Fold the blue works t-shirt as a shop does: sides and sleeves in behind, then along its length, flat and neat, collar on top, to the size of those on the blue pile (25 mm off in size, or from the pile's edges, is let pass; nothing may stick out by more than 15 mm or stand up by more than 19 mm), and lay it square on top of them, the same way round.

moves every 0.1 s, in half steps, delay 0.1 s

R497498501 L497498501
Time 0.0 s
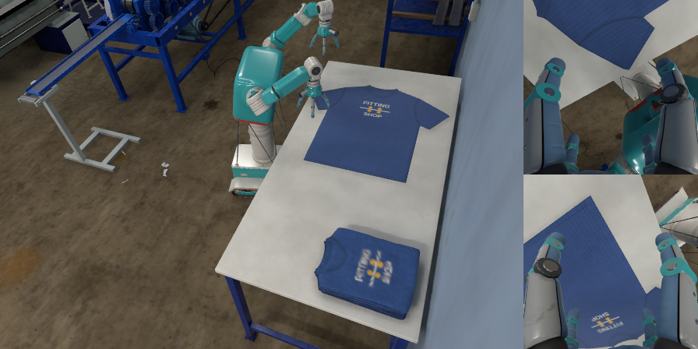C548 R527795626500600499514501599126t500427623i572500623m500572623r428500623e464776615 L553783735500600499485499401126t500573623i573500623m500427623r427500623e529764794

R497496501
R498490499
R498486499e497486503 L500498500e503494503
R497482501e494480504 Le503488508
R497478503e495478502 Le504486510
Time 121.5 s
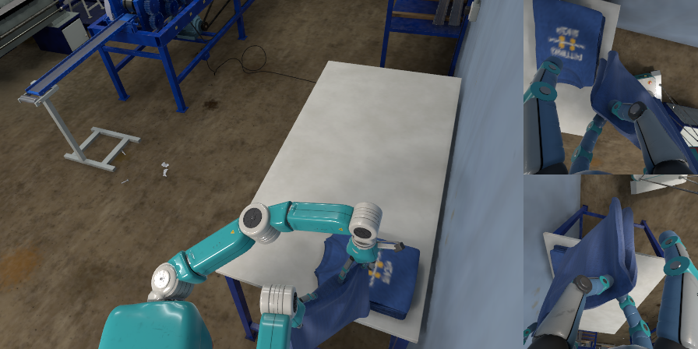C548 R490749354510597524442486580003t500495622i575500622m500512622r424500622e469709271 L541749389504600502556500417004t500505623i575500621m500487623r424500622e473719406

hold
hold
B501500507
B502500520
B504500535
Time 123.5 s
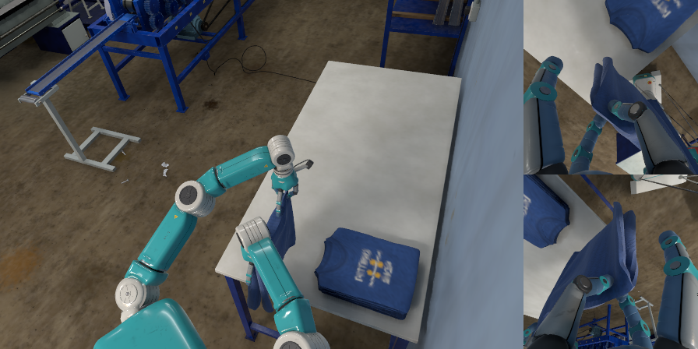C548 R468749397495597526407486535003t500495622i575500622m500512622r424500622e496708316 L491749454502600504593500462004t500505623i575500621m500487623r424500622e425719431

L504502506500500500500 B531527487
R512502507 B542526481
B551525479
L501496498 B555524479
B555523479
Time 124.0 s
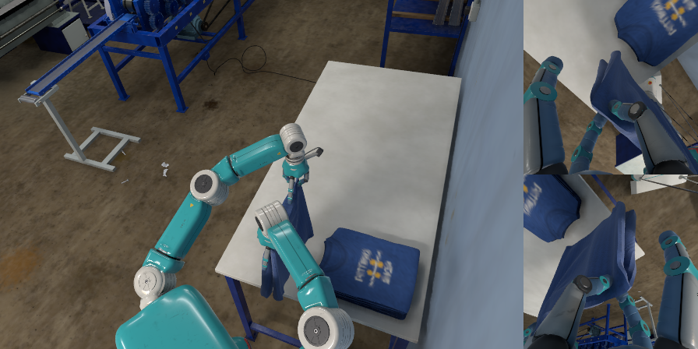C548 R481749410494597525406486532003t500495622i575500622m500512622r424500622e512709330 L503749468502600505594500465004t500505623i575500621m500487623r424500622e437719443

B550522478
R498496495 B542521477
B530521477
R493496495501500498500 L493494495 B515521476
R491494494
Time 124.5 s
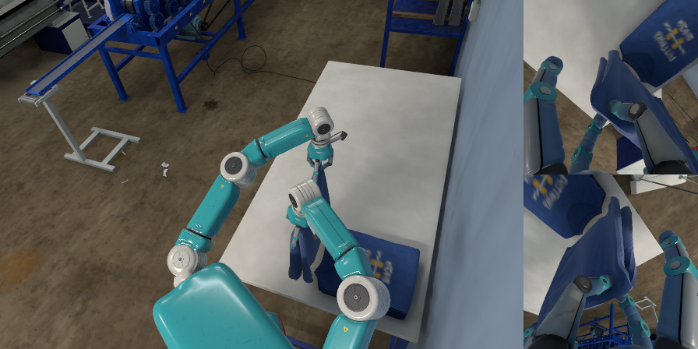C548 R501749425494597525406486531003t500495622i575500622m500512622r424500622e531708345 L522749483501600504594500466004t500505623i575500621m500487623r424500622e456719457

hold
hold
hold
hold
hold
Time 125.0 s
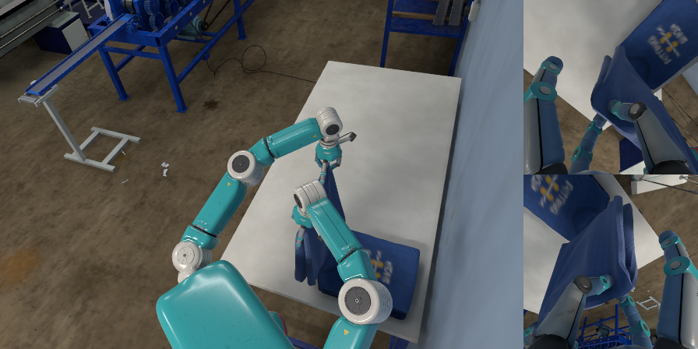C548 R504749424496597526407486535003t500495622i575500622m500512622r424500622e532708343 L528749481502600504593500462004t500505623i575500621m500487623r424500622e462719458

R495496496
L496496498
hold
B500500500
hold
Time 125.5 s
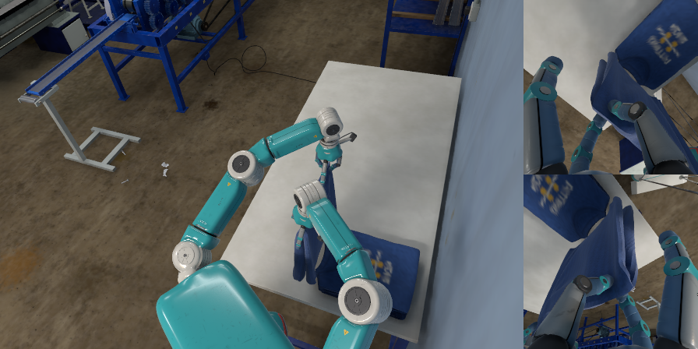C548 R504749424496597526407486535003t500495622i575500622m500512622r424500622e532708343 L528749481502600504592500462004t500505623i575500621m500487623r424500622e462719458

hold
hold
R494496498 L494496498
hold
hold
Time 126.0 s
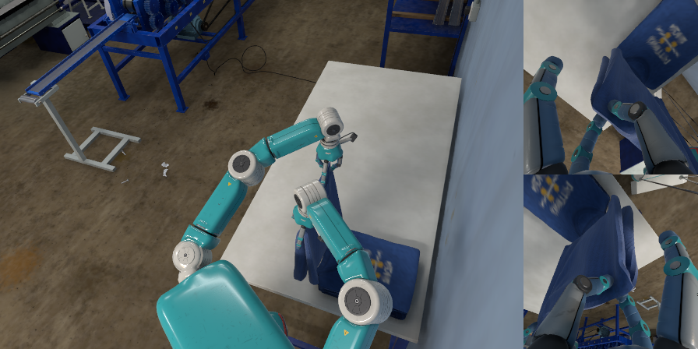C548 R504749423496597526407486535003t500495622i575500622m500512622r424500622e532708342 L528749480502600505592500462004t500505623i575500621m500487623r424500622e462719458

hold
L496494498
hold
hold
hold
